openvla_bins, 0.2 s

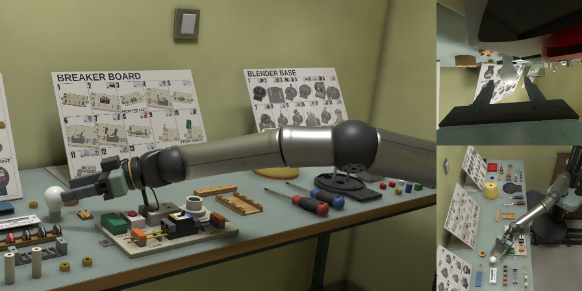R -306 92 1171, -97 24 3, 4 27 -96, 66. Camera 500, 9 -96 -27

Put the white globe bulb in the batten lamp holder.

125 130 129 128 128 128 152
